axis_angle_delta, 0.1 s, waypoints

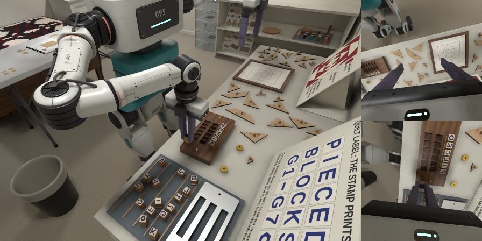R 383 -161 866, 0 -1 -100, 99 11 0, 18. L 339 340 1037, 0 0 -100, 0 100 0, 128. Base. Camera 691 -540 1387, -49 56 -67, 77 63 -4

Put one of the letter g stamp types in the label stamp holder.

right position: -0.4 4.4 -0.3; rotation: 0.34 -0.02 -0.94 1.6; gripper: 1.2
left position: 0.0 0.0 0.1; rotation: -0.88 -0.43 0.21 0.1
base: -0.1 0.0 0.0
